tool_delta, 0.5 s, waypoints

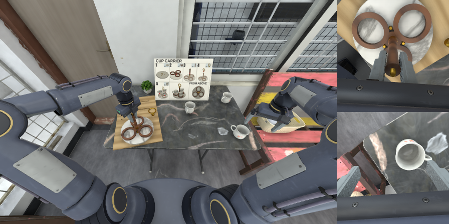R 454 460 322, 0 100 0, -91 0 41, 110. L -191 479 384, 0 100 0, 55 0 83, 20. Base. Head 0 48. Camera 896, 0 75 67, 100 0 0

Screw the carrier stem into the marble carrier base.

R500500500 L501501500499501571512 B500500500 E501500
